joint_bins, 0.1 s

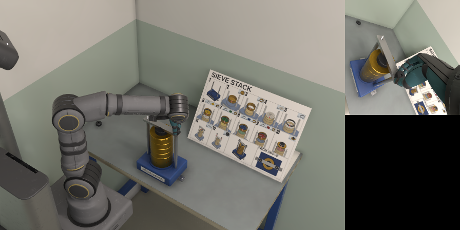R joints 62 -9 18 109 40 71 -82, 373 -143 239, -1 0 -100, 88 47 -1, 18, tips 13 24 104, 17 54 104, 3 54 104. Torso joints 427. Base. Camera -506 -713 1207, 63 42 -65, 56 -83 1

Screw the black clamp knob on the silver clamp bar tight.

142 111 146 136 118 113 179 10 128 128 128 128 128 128 128 128 128 128 128 128 128
